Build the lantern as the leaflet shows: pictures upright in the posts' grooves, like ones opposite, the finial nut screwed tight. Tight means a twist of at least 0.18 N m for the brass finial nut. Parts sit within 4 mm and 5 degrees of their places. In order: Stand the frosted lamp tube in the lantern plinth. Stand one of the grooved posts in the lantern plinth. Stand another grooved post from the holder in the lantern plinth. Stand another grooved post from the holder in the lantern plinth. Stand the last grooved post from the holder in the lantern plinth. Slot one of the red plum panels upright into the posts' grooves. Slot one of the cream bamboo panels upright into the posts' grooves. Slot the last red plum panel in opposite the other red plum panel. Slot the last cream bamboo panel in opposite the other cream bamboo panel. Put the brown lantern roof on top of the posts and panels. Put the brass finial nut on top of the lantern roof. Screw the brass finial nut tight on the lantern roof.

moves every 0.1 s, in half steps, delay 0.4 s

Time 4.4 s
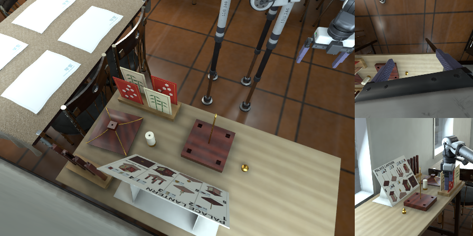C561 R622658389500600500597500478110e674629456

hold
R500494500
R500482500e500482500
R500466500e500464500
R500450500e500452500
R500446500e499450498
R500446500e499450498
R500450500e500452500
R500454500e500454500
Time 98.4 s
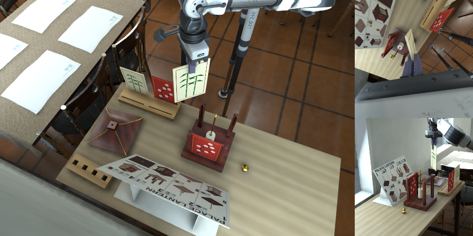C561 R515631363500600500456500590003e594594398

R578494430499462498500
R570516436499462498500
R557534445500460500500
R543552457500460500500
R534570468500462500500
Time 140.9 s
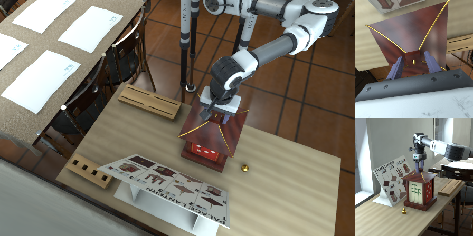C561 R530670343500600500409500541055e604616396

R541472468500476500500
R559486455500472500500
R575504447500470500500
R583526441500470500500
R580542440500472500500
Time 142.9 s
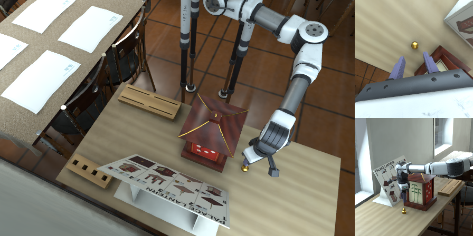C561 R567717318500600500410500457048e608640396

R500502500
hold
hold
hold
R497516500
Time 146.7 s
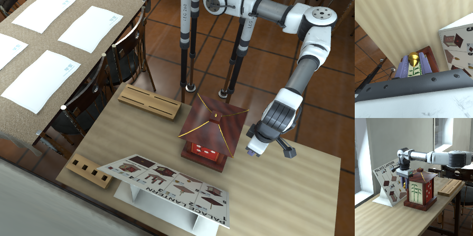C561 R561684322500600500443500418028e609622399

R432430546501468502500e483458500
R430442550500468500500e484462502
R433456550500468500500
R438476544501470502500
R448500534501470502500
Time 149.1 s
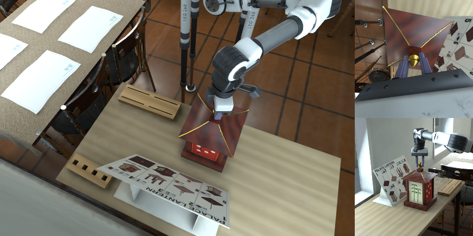C561 R530664343500600500498500400028e602604399

hold
hold
hold
hold
hold
R500502500
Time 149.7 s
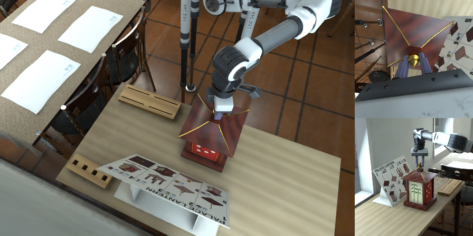C561 R530664344500600500498500400028e602604399

R500504500
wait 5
R500504497
R499506498
R498504501
hold
R502500499
R502502499
R502504499
R500504500
R500504500
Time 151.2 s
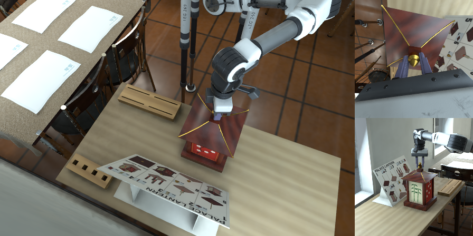C561 R530665343500600500498500400028e602604399

R500504500
R500504500
R500504500
R502506499
hold
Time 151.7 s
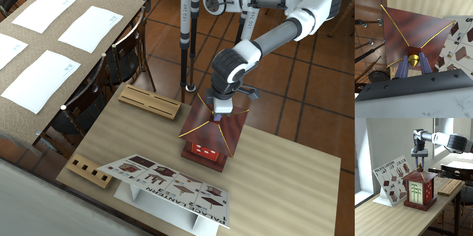C561 R530666343500600500498500400028e602604399

R500508500
hold
R500506500
hold
R500504500
hold
R500500500
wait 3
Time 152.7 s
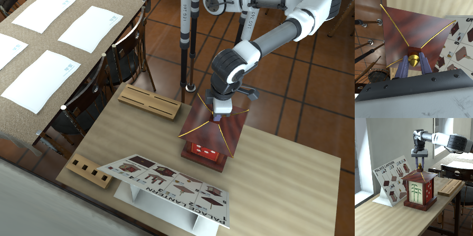C561 R530666343500600500498500400028e602605398

hold
R500500500500544500500
R499500498500590500500
R499500498500612500500
R500500500500614500500
R500500500500614500500
R500500500500614500500
R500500500500614500500e502536489
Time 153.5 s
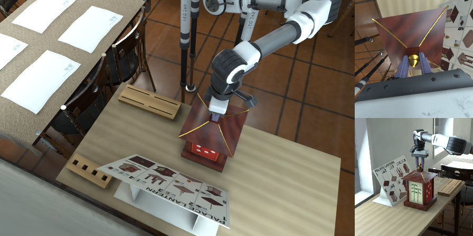C561 R530666343500600500442500419028e602608397

R499500498500614500500
R500500500500614500500
R500500500500614500500
R500500500500614500500
R500500500500614500500
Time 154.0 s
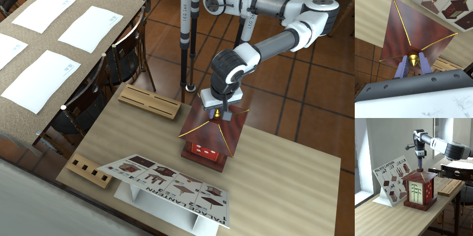C561 R530666343500600500400500507028e603617395

R500500500502614499500e498504497
R500500500500614500500e498490501
R502500499500614500500
R502500499500612500500
R502500499500612500500e500502500
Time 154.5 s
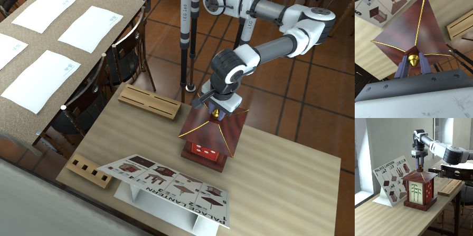C561 R530666343501600500453500588028e603621394

R500500497500614500500e500488503
R502500499500614500500
R502500499500614500500
R502500499500614500500e502510499
R502500499500614500500e500486503
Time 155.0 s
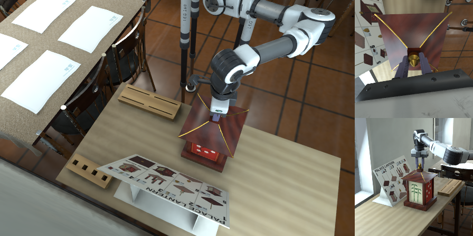C561 R530666343500600500549500587028e603621394

R502500499500614500500
R500500497500614500500
R500500497500614500500
R500500497500606500500
R500500497499568498500
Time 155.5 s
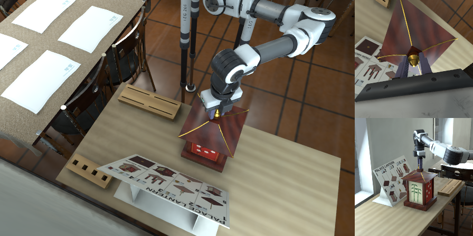C561 R530666343500600500600500504028e604621394

R500500497500528500500
hold
hold
R500500500500500500500
hold
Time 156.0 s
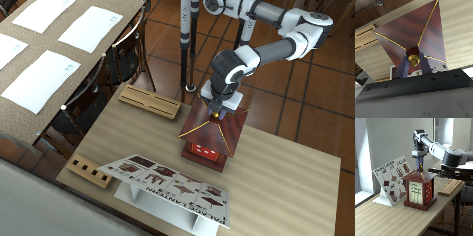C561 R530666343500600500584500446028e603625393

hold
hold
R500500500500500500515
R500500500500500500509
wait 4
R500500500500496500500
R500500500498462501500
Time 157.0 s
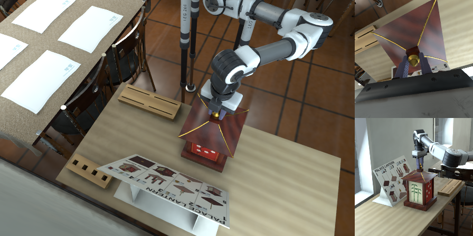C561 R530666343500600500584500445041e603625393

R500500500498418501500
R500500500500392500500
R499500498500386500500
R499500498500384500500
R500500500500384500500
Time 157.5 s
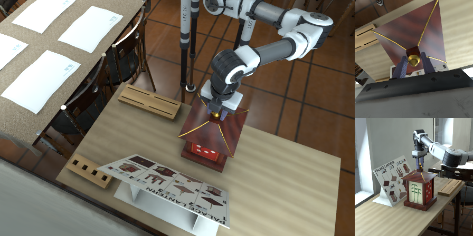C561 R530666343500600500592500461037e604624394

R501500502500384500500
R500500500500386500500
R500500500500386500500
R500500500500384500500
R500500500500384500500
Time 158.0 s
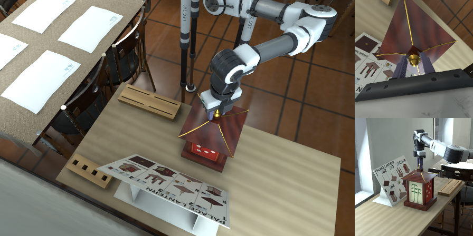C561 R530666343500600499575500566037e603617395

R500498500500384500500
R500500500500384500500
R500500500498386501500
R500500500498386501500e500494503
R500500500500384500500e503504500
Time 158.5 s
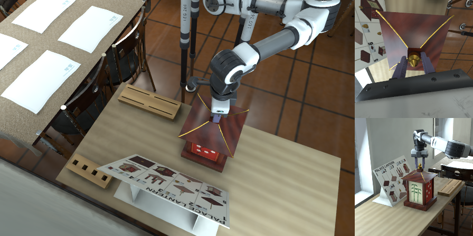C561 R530666343501600500493500600037e602610396

R500500500500384500500
R500500500500384500500e500502500
R500500500500386500500
R500502500500386500500e500500500
R502500499500384500500e502504499
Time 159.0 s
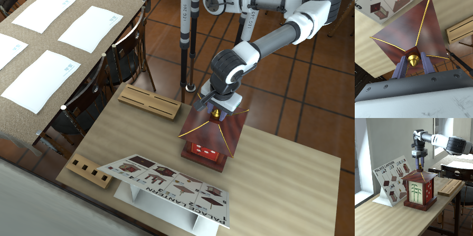C561 R530666343500600501407500536037e602606398

R500500500500384500500e502504499
R500500500500384500500e503510498
R500500500500386500500
R498500501500386500500e496484505
R501500502500388500500
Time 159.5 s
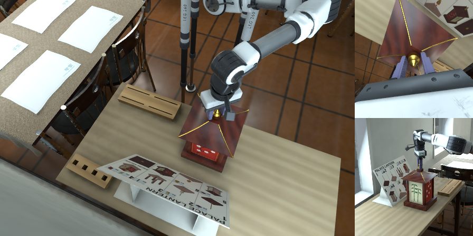C561 R530666343500600500415500448037e602607398

R498500501500420500500
R500500500
hold
R500500500500500500500
hold
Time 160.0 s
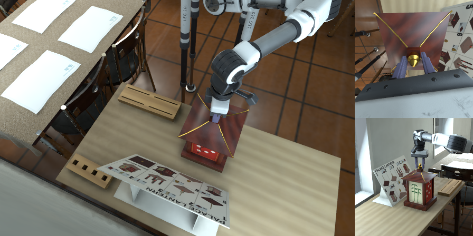C561 R530666343499600500498500400037e601603399

hold
R500500500500500500463
hold
hold
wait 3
R500500500500504500500
